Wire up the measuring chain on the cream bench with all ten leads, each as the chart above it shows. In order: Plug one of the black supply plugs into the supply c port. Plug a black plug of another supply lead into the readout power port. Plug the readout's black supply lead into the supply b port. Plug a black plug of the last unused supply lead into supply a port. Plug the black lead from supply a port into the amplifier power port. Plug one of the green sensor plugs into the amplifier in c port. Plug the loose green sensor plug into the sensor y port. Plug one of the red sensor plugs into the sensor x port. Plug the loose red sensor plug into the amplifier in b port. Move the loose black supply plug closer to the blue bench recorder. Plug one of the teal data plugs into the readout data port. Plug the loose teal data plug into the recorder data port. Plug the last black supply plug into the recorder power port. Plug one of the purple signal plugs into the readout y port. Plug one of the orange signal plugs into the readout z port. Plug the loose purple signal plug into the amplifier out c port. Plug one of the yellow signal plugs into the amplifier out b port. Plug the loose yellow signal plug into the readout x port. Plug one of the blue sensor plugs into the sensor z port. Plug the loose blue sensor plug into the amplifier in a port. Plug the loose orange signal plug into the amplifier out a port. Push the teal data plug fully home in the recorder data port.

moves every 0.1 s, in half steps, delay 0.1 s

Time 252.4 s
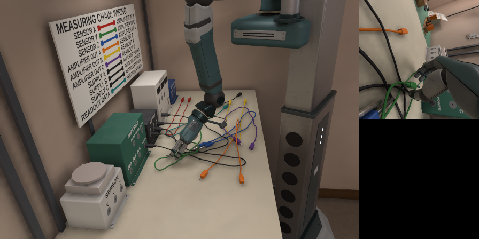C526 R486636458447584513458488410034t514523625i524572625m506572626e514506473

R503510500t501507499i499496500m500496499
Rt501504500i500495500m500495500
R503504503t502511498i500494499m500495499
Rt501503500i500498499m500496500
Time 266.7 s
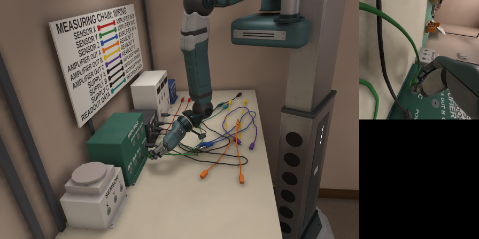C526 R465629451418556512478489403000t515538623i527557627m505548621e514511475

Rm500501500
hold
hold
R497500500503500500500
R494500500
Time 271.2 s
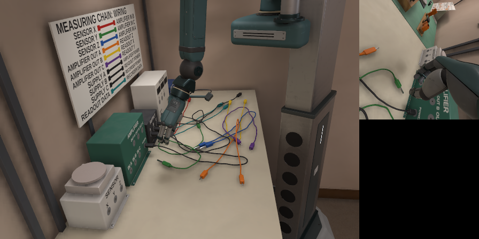C526 R479615447476595521449507414025t515527625i524567626m507567625e519476474

R482554497483526493500
R486546499486522493500
R489536499489516496500
R493520501493510498500
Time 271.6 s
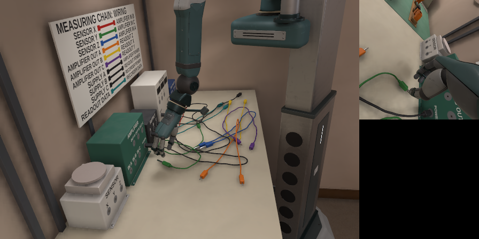C526 R476625446484598515435501424025t515527625i524567626m507567625e516487474

hold
hold
hold
R500512500
R500526500
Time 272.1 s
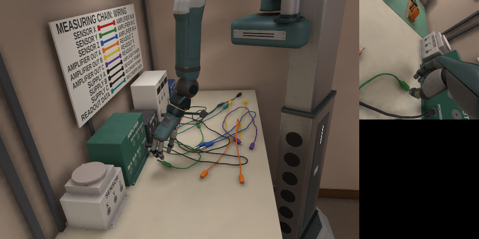C526 R475626446485598514434500425025t515527625i524567626m507567625e515489474

R500536500
R501540502
R501536502
R501528502
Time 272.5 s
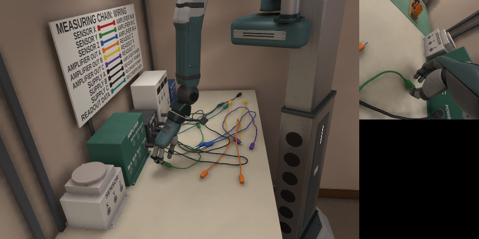C526 R475635447485598514434500425025t515527625i524567626m507567625e515497473

R501516502
hold
R501504502t500505500i500495500m500496500
hold
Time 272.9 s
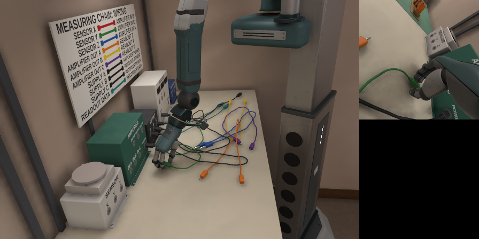C526 R475637446484598514434500425024t515527625i523566625m507567625e515499473

Rt500505500i500495500m500495500
Rt500505500i500494500m500495500
Rt500501500i500494500m500501500
Ri500494500
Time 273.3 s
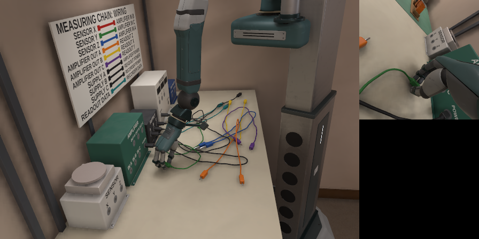C526 R475637446484598513434500425014t515532625i524561626m507561625e515498473

Rt500499499i500493499m500502500
Rt501516495i499493497m499492498
Rt503531488i498488494m499485494
Rt506539481i496484492m499482492
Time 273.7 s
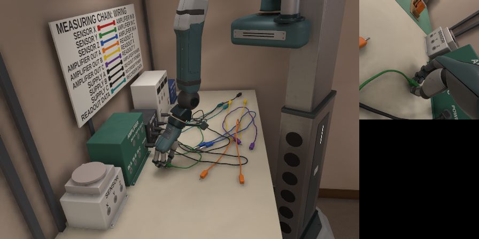C526 R475637446484598513434500425010t515534624i524557625m506561625e515499473

Ri496482492m499484492
Rt505536482
hold
hold
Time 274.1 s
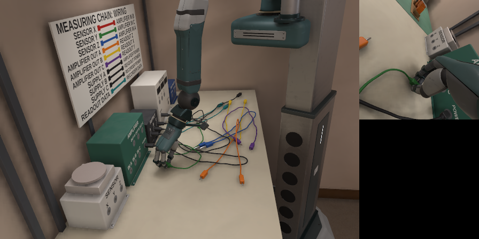C526 R476637446484598514434500425008t515535624i523558625m505559624e515499473

hold
R501486502501498502500
R501468502503496500500
R500456500509492498500t504533483i497482492m500486493
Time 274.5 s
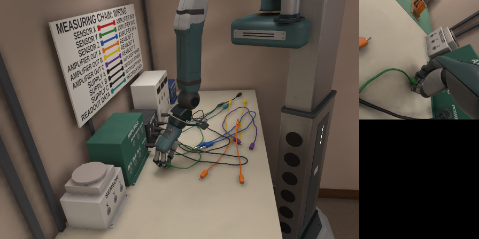C526 R476635446484598514435500424008t515536624i523558625m505559624e515495473

R501454502515488493500t503526488i498486494m500490495
R502458499523478490500t503527488i498485494m500489495
R500466497531470487500
R502474496532466482500t503531486i497484494m500487494
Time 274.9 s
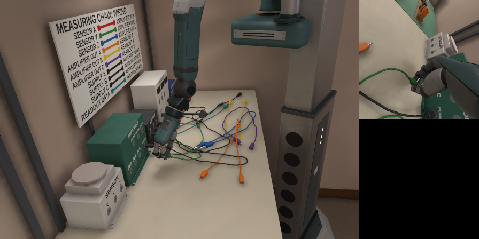C526 R476627447486596523443511419008t515535624i524558625m506560624e516487473

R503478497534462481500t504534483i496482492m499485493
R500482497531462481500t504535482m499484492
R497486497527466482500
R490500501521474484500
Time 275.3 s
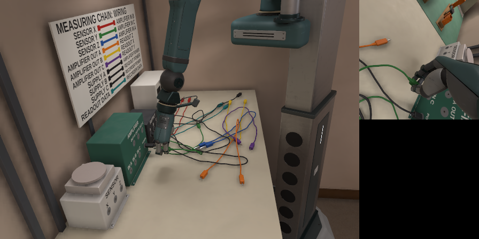C526 R476621447489589544473540412008t515535624i525557625m508560624e518483472

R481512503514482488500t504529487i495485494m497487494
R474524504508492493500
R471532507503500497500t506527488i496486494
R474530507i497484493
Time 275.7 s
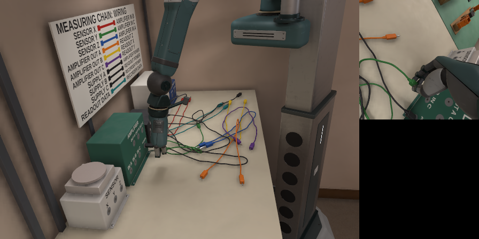C526 R473624448490585551486550414006t513537624i524557625m506559625e516489472

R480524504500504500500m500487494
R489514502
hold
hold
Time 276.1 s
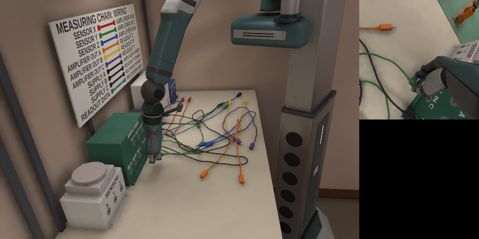C526 R468629448492585552485550415007t514536624i525557625m506559625e514496473

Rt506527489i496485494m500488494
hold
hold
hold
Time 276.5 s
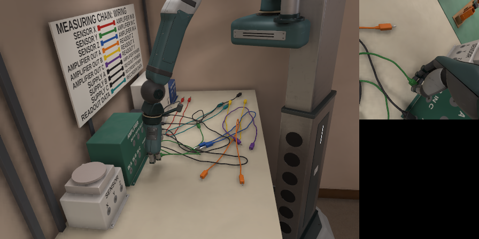C526 R468629449492585552485550415008t515535624i524558626m507559625e514496473

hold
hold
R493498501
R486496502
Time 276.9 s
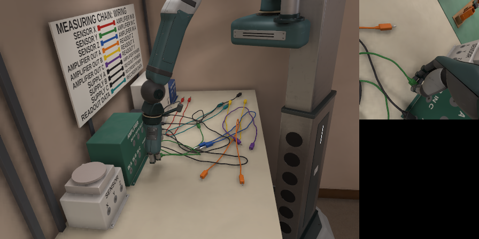C526 R468629449492585552485550415008t515535625i524558626m507559625e514496474

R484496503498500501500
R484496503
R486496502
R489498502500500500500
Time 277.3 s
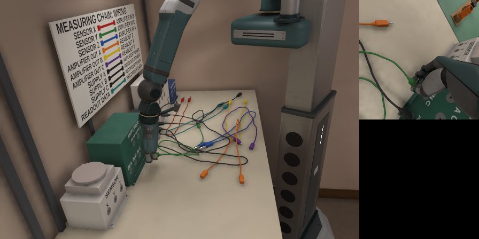C526 R465628449491585551484550415008t515535625i524558626m507559625e514497475

R489500502
R491500502
R494500502
R494500502
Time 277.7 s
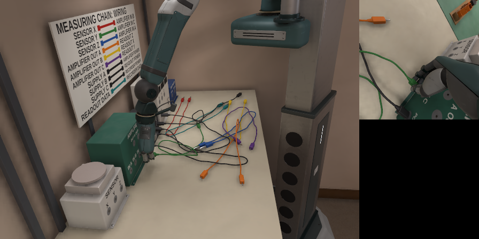C526 R462628449491585552484550415008t515535625i524558626m507559625e513498475

hold
hold
hold
R496498501
R493498501
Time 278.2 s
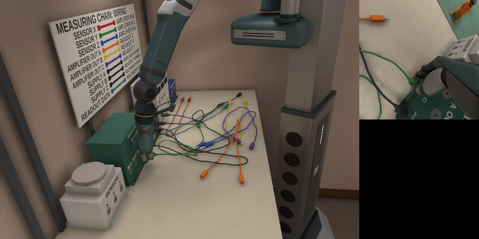C526 R462628449491585552484550415008t515535625i524558626m507559625e513498475

R490500504
R484500503500500500500
R480498504t505529487i496482493m498487494
R477498504t505532484i496481491m498486493
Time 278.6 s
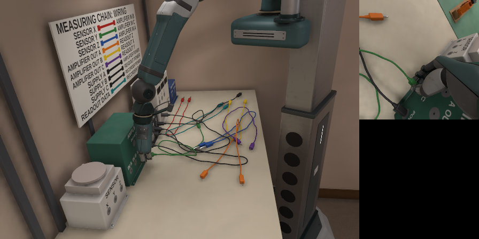C526 R460628450491585552485551415008t516536625i524558626m507559625e512500476

R476498503t505535482i495478490m498484492
R476496503t505536481i495477489m498483491
R473496502
R470494502t501536481
